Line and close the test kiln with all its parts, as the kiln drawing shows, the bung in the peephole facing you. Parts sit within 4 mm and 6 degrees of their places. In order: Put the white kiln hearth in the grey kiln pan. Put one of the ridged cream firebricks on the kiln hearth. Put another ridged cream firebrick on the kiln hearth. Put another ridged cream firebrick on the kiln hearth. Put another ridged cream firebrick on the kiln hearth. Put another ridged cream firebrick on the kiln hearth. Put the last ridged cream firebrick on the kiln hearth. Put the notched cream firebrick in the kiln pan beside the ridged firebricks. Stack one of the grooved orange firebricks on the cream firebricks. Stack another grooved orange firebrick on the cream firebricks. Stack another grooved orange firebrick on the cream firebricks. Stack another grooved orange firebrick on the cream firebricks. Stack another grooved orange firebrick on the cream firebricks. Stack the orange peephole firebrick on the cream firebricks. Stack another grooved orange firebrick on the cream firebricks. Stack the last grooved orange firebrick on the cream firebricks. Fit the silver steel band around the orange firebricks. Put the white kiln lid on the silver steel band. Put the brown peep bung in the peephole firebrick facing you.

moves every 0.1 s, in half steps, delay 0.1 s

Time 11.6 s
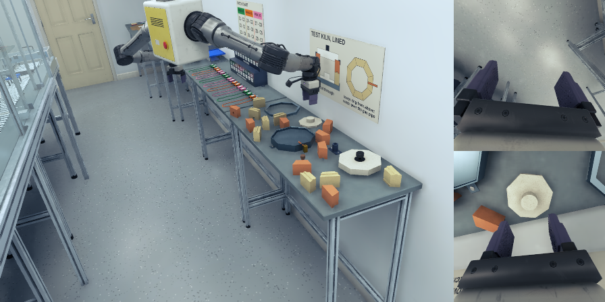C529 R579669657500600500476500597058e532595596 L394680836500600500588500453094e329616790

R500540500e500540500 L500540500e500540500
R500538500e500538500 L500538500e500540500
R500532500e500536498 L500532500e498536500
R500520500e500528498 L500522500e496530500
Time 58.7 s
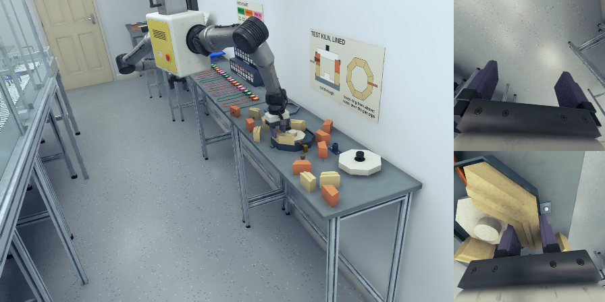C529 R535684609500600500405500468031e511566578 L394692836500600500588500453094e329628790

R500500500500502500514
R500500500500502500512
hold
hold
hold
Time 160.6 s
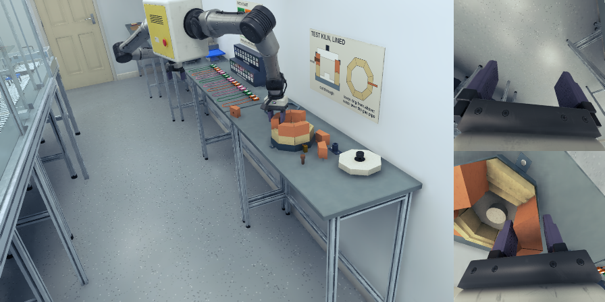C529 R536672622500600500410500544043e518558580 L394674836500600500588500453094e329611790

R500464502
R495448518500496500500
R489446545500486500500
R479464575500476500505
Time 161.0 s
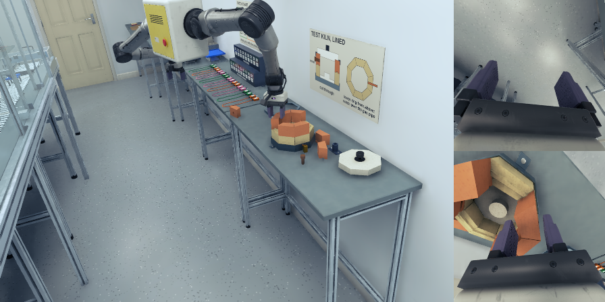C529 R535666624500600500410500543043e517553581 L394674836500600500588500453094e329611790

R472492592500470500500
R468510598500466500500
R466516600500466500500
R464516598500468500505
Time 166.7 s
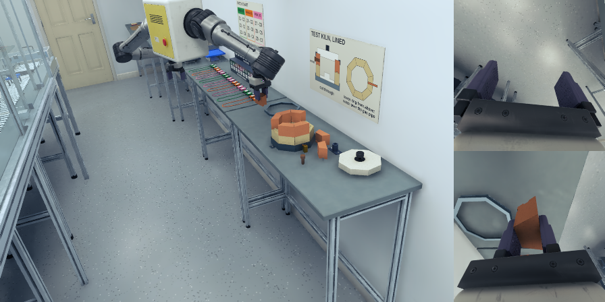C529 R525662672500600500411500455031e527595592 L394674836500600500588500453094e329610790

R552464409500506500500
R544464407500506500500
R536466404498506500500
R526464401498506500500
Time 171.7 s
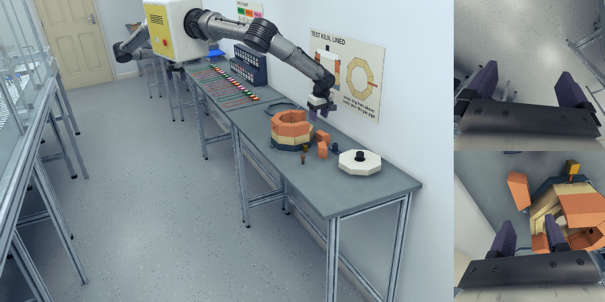C529 R579668605493599515410500457048e520568582 L394674836500600500588500453094e329611790

R508562498
R502540498
hold
R500504500498500500495
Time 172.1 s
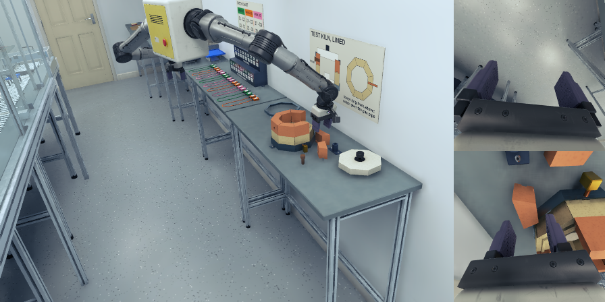C529 R581679605493598516410500456051e524580586 L394674836500600500588500453094e329611790

hold
hold
R500500500500500500504
R500500498500500500514
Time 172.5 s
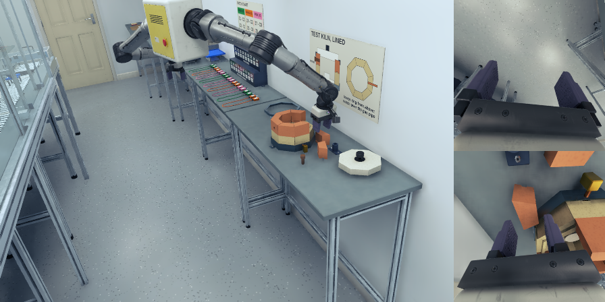C529 R581679605492599515410500456045e524580586 L394674836500600500588500453094e329611790

hold
hold
R500500500500500500495
hold
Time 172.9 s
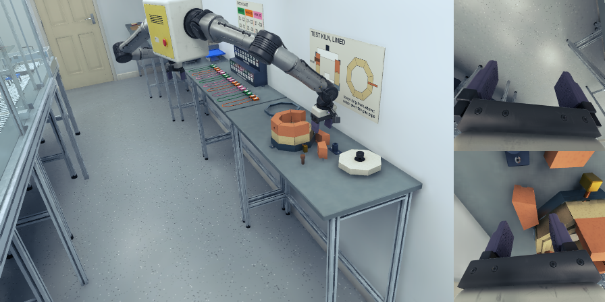C529 R581679605492599515410500456060e524580586 L394674836500600500588500453094e329611790

hold
hold
hold
hold
R500512502500500500496
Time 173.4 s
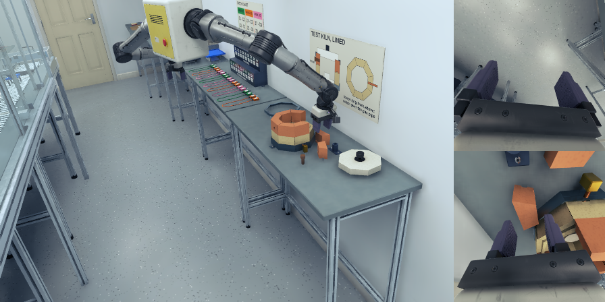C529 R581679604492599515410500456046e524580586 L394674836500600500588500453094e329611790

R500524502
R498534502
R500538500500500500495
R500532500
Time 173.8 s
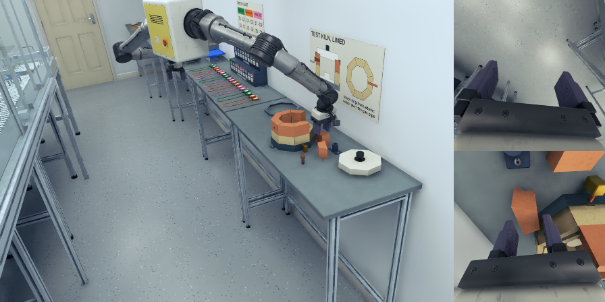C529 R581685605492599515410500456038e525585588 L394674836500600500588500453094e329611790

R500522502
R502510500
hold
hold
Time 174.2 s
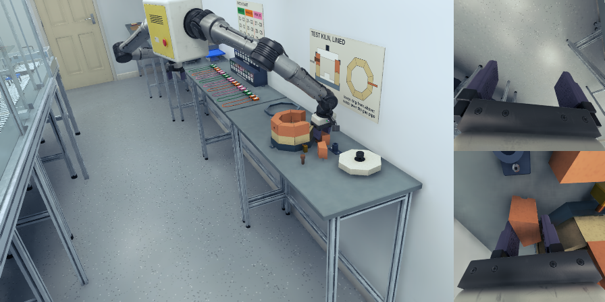C529 R581689605492599515410500456037e525588589 L394674836500600500588500453094e329611790

R500500500500500500485
hold
hold
hold
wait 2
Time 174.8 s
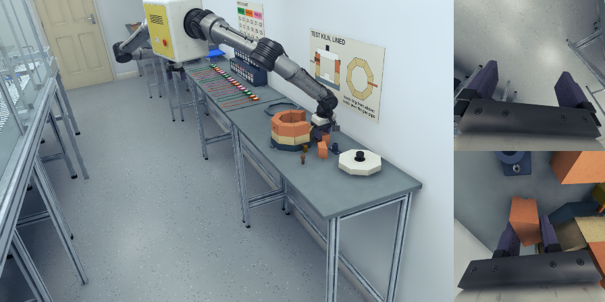C529 R581689605492599515410500456032e525588589 L394674836500600500588500453094e329611790

R500496500
R500476500
R500448502
R496420506500502500500
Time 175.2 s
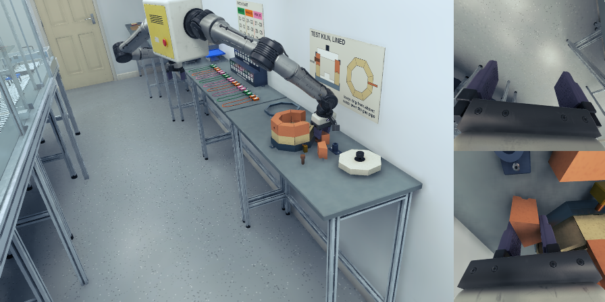C529 R581687605492599515410500456031e525586588 L394674836500600500588500453094e329611790

R487402513500504500500
R476398529500506500500
R467404546502510500500
R463420556502512502500
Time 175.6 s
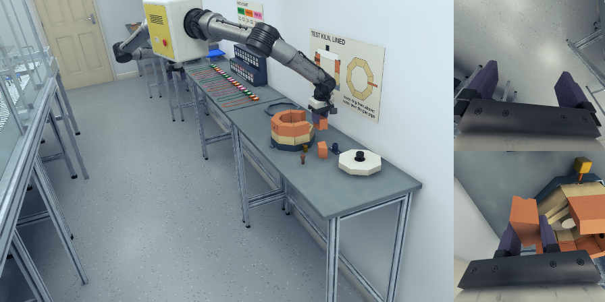C529 R579668608494599515409500459031e521570582 L394674836500600500588500453094e329611790

R463438556502512502500
R467462546500510502500
R476482533500508500500
R487494517
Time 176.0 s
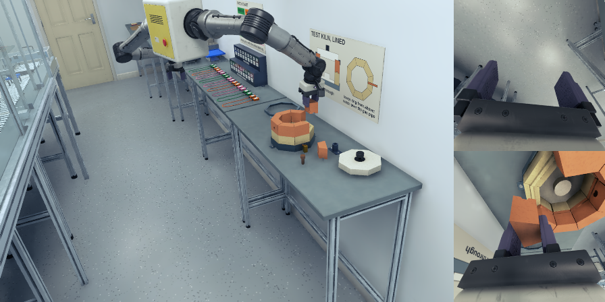C529 R571654620495599516406500467031e517558580 L394674836500600500588500453094e329611790

R496498506
hold
hold
R500524500
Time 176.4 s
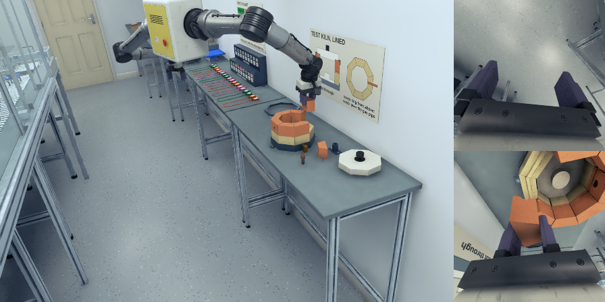C529 R570653621495599516405500468031e517558580 L394674836500600500588500453094e329611790

R498544500
R494550500
R492544498
R494538498
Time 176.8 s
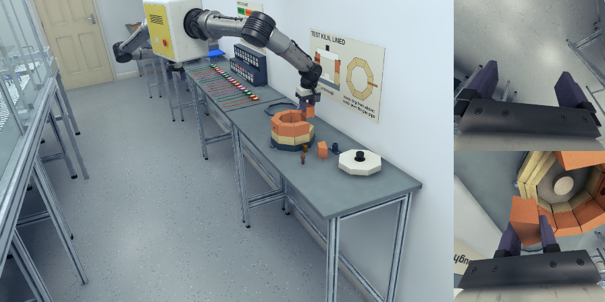C529 R569662621495599516405500468031e519562580 L394674836500600500588500453094e329611790

R496532498
R498526500
R498522500
R500516500
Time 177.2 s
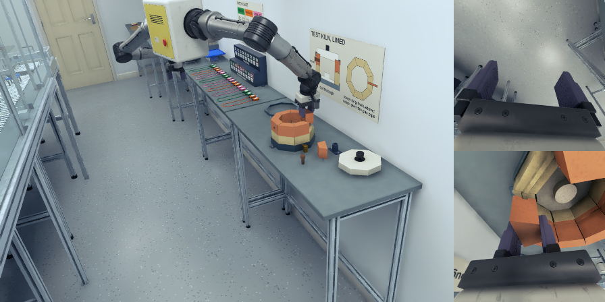C529 R568669621495599516405500468031e520567581 L394674836500600500588500453094e329611790

R502512500
R502510500
R500510500
hold
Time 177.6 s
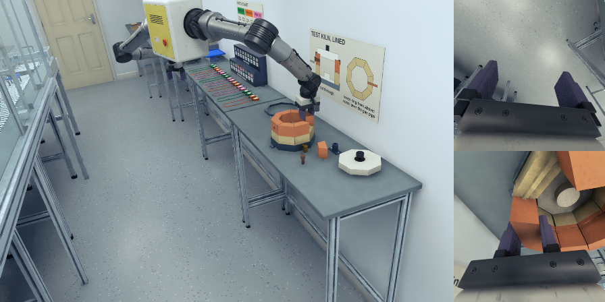C529 R568671621495599516405500468031e521569582 L394674836500600500588500453094e329611790

R500504500500500500500
hold
hold
R498504500500500500514
R498504500500500500513
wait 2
R500504500
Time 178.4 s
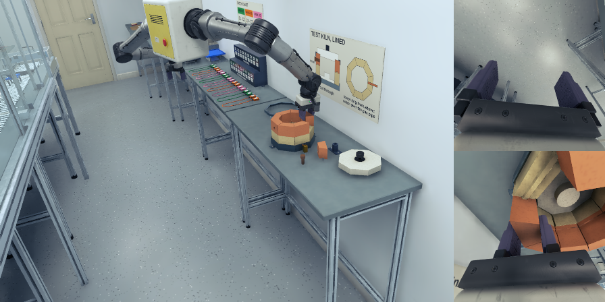C529 R568671621494599516405500468035e521569582 L394675836500600500588500453094e329611790

hold
R502496500
R500478500
R502458494500502500500
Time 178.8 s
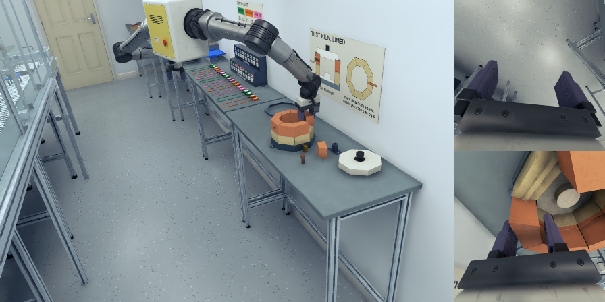C529 R568672621494598516405500468044e521570582 L394674836500600500588500453094e329611790

R508458464496510500500
R512472431492518500500
R516486411490524501500
R518496405488526501500
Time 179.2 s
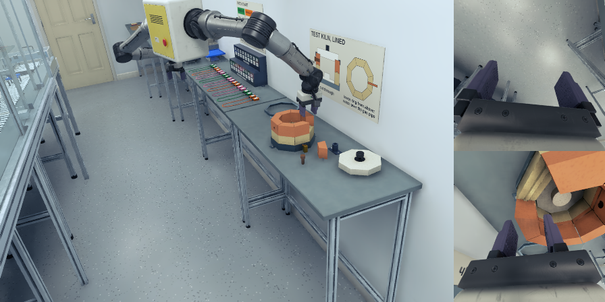C529 R570664614496599514403499475044e518562580 L394674836500600500588500453094e329611790

R518502403488526499500
R516510403488526497500
R516522407488526497500
R515538415490524497500
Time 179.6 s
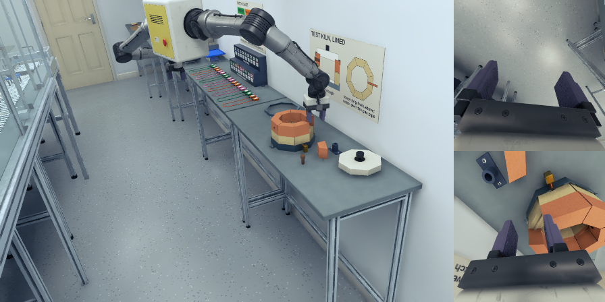C529 R573664593498600506400498494044e518560580 L394674836500600500588500453094e329611790

R510552436492518498500
R505562456494512498500
R503558478496506500500
R503542490498502500500
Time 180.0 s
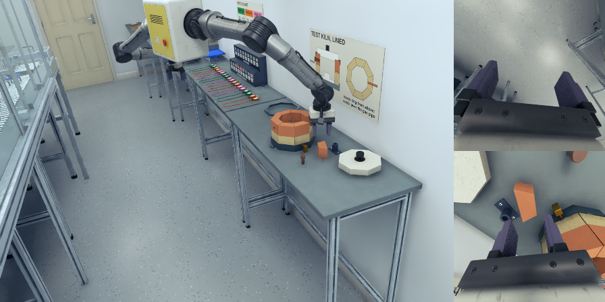C529 R576674578500600501400500508044e520569581 L394674836500600500588500453094e329611790

R502522498
hold
hold
R500500500
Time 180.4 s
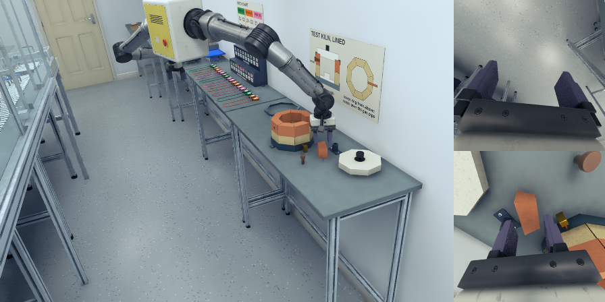C529 R576680577500600500400500509044e521574582 L394674836500600500588500453094e329611790

R500502500
R498512500
R498522500
R498532500
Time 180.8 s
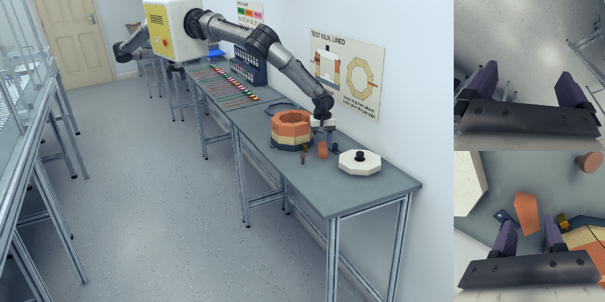C529 R576682577500600500400500509044e521575582 L394674836500600500588500453094e329611790

R500536498500500500493
R500530498
R500520500
R500510500
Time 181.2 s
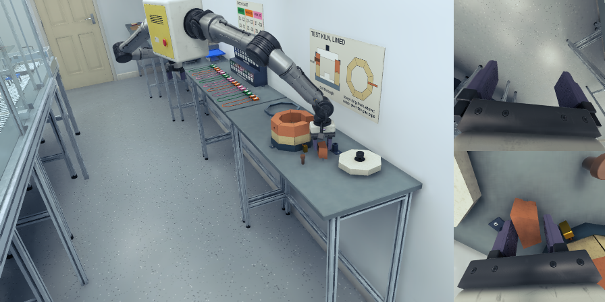C529 R576689577500600500400500509041e522581584 L394674836500600500588500453094e329611790

hold
hold
R500500500500500500485
hold
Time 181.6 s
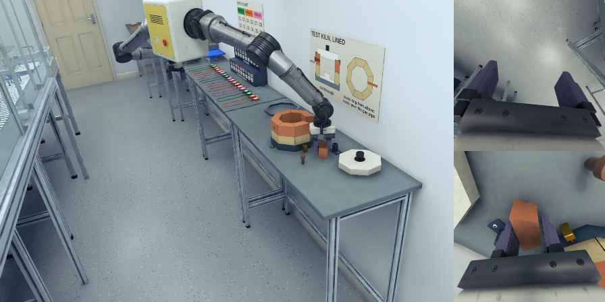C529 R576689577500600500400500509033e522582584 L394674836500600500588500453094e329611790

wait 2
R500496500
R500474500
R500448500
R502426500
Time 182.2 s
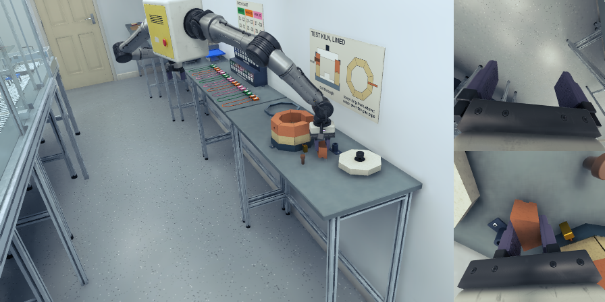C529 R576687577500600500400500509031e522580584 L394674836500600500588500453094e329611790

R504416502
R502428504500502500500
R498448504
R496474502
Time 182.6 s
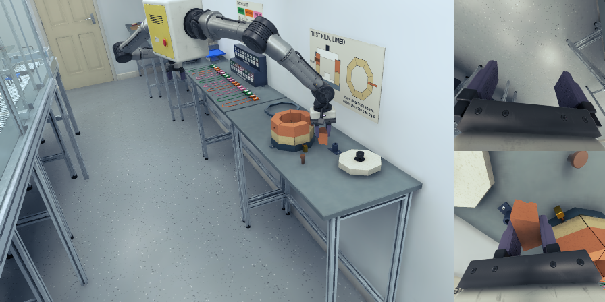C529 R576671577500600500400500510031e519566581 L394674836500600500588500453094e329611790

R500490500
hold
hold
R498478502e490486493
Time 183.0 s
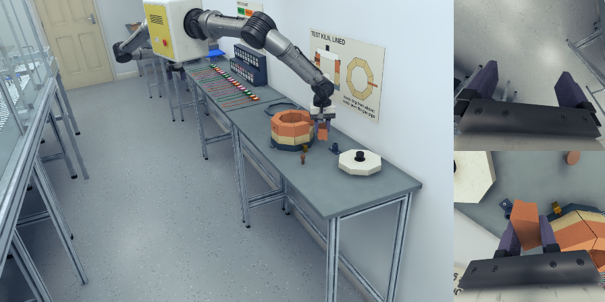C529 R576668578500600500401500510031e518563580 L394674836500600500588500453094e329611790

R498454508500504500500
R494432526500510500500
R489430549500518500500
R482450571502526500500
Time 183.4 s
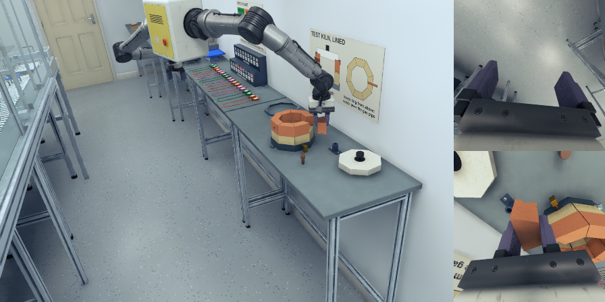C529 R575657582500600499401500515031e514554578 L394675836500600500588500453094e329610790

R477476587502530500500
R479492587502530500500
R481498577502528500500
R484508557502522502500
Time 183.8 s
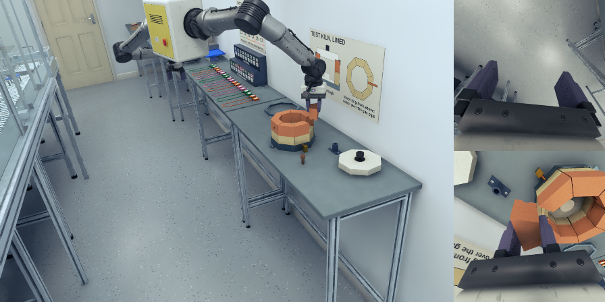C529 R571652597501600500406501533031e514550579 L394674836500600500588500453094e329610790

R490514539500514502500
R495510522500508500500
hold
hold
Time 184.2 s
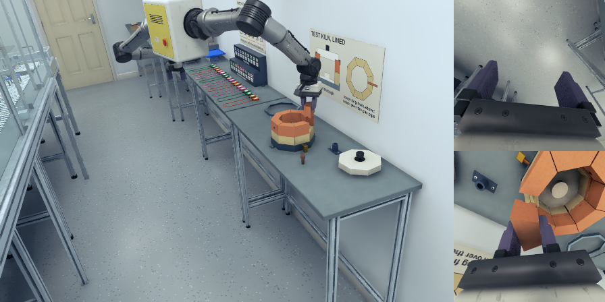C529 R568654606500600500410500544031e515552579 L394674836500600500588500453094e329610790

hold
R500522498
R498542498
R494548500
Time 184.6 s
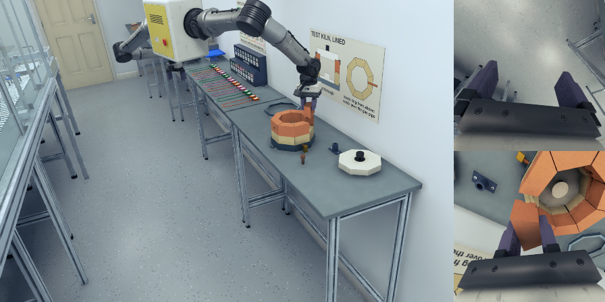C529 R568656606500600500411500545031e515553579 L394674836500600500588500453094e329610790

R494542502
R496538504
R498534504
R498528502
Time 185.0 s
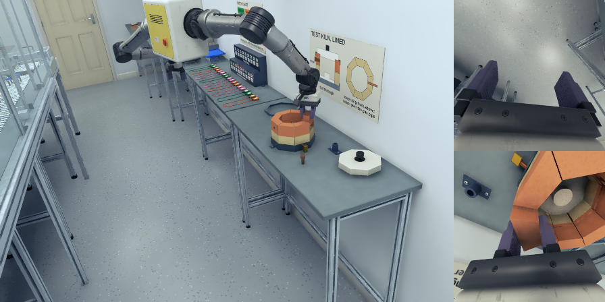C529 R567665606500600500410500545031e518560580 L394674836500600500588500453094e329610790

R500520500
R502514498
R502510498
R500510500
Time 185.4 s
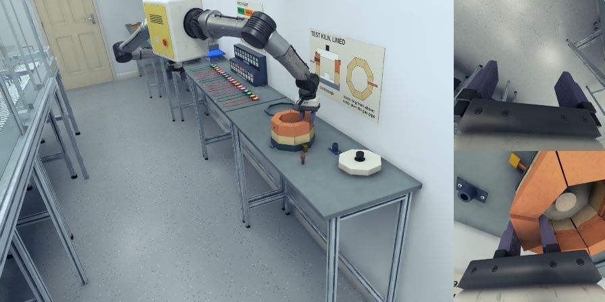C529 R567670606500600500411500545031e519563580 L394674836500600500588500453094e329610790

R498508500
R498506500
hold
hold
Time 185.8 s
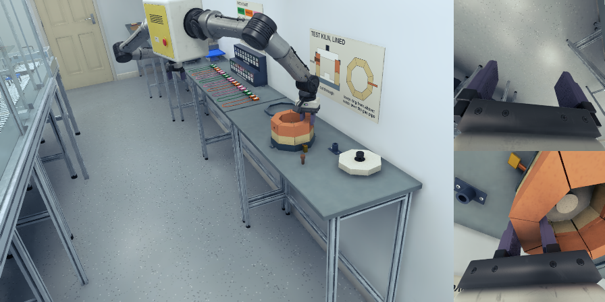C529 R567672606500600500410500545031e519564581 L394674836500600500588500453094e329610790

R500504500502500500514
R500504500502500500512
hold
hold
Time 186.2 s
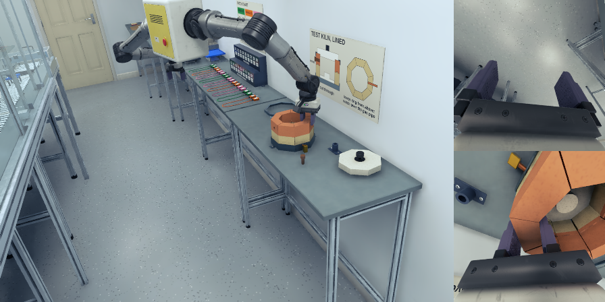C529 R567672606500600501411500545033e519564581 L394675836500600500588500453094e329610790

hold
hold
R500484500
R500460500
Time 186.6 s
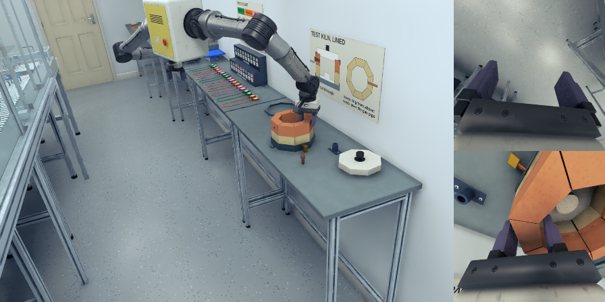C529 R567671606500600501410500545043e519564581 L394674836500600500588500453094e329610790

R493452522500494500500
R476466563500484500500
R462484594500478500500
R460494604500476500500
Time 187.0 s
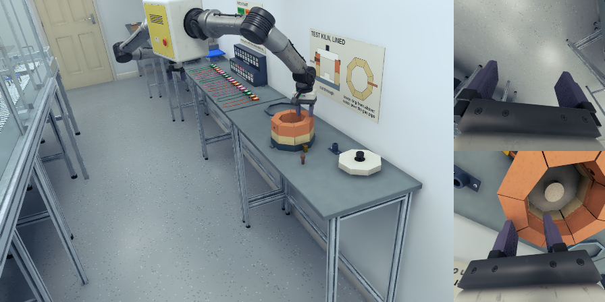C529 R564664615500600501407500538043e518559580 L394675836500600500588500453094e329610790

R460500602500474500500
R460500602500474500500
R460500604500476500500
R462500604500476500500
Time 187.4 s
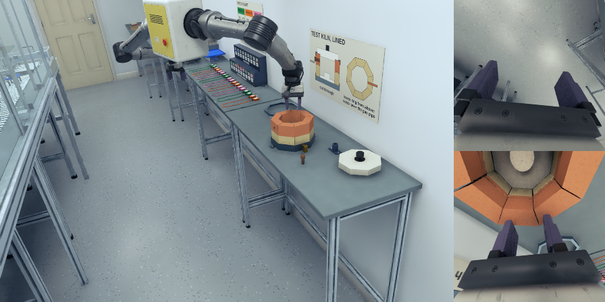C529 R555663637500600500402500520043e520566581 L394674836500600500588500453094e329610790

R464500604500476500500
R461498606500476500500
R459500608500474500500
R460502604500474500500
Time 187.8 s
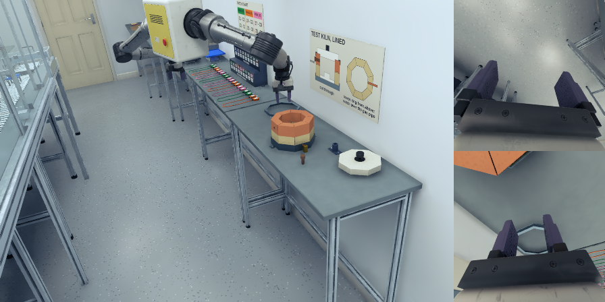C529 R547663659501600500400501502043e525581586 L394674836500600500588500453094e329610790

R460506602500476502500e530586562
R462506602500476502500
R466512604500476500500
R464524602500476500500
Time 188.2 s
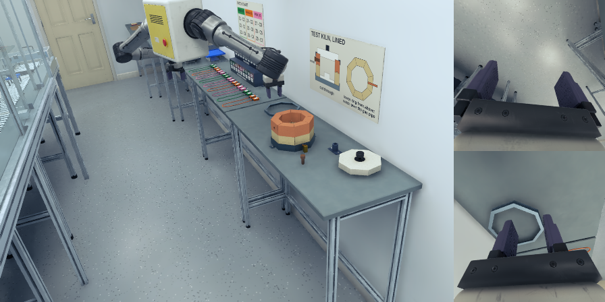C529 R539664681500600500401500483043e531600599 L394674836500600500588500453094e329611790

R467542588500478500500
R476554569500484500500
R485558541500490500500
R493552520
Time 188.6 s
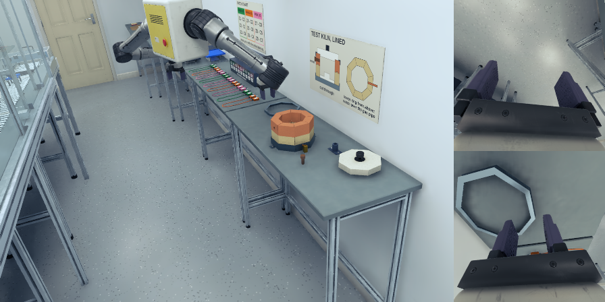C529 R533674699500600500405500470043e534616616 L394674836500600500588500453094e329611790

R500536504
R502516500
hold
hold
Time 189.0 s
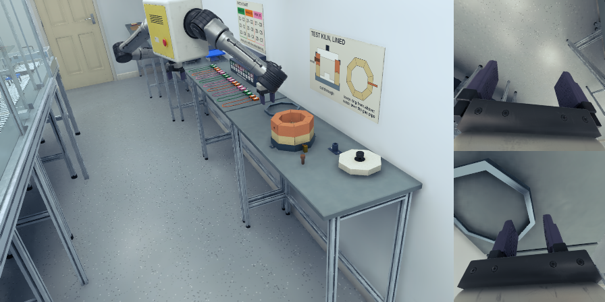C529 R532680700500600500405500469043e532621620 L394674836500600500588500453094e329611790

R500500500500498500486
hold
R500500500500500500500
hold
hold
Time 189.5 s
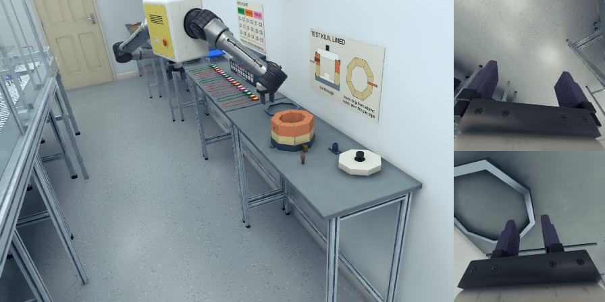C529 R532680700500600500405500468033e532621620 L394674836500600500588500453094e329611790

hold
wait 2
R500506500
R498514500
R498526500
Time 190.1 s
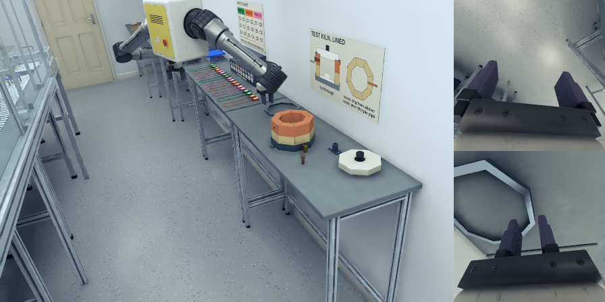C529 R532681700500600500405500468029e532621620 L394674836500600500588500453094e329611790

R500540500
R500548500
R498548500500500500486
R498538500
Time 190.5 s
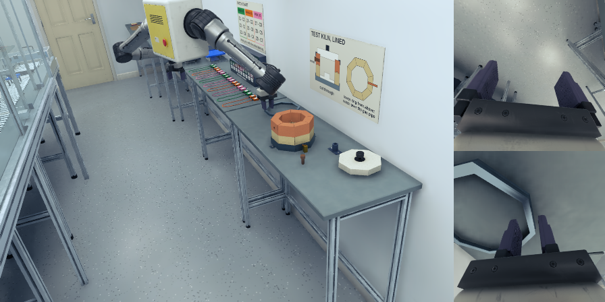C529 R532691700500600500405500468029e530624621 L394674836500600500588500453094e329611790

R500526500
R502512500
R502504498
hold
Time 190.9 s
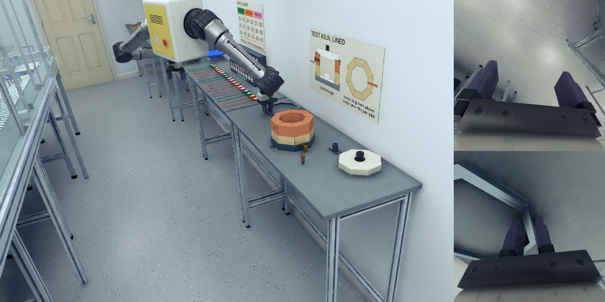C529 R532694700500600500405500468017e529626622 L394674836500600500588500453094e329611790

R500500500500500500484
hold
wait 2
R500496500
R500474500
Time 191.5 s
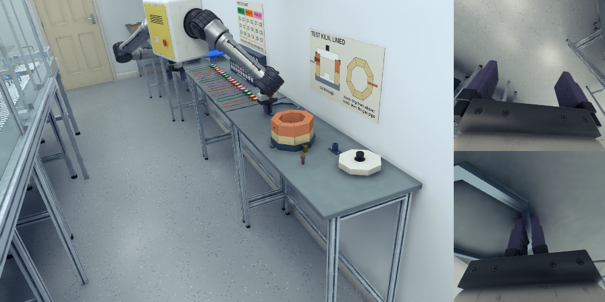C529 R532694700500600500405500468011e529626622 L394674836500600500588500453094e329611790

R500446500
R500424500
R498418498500502498500
R500428494
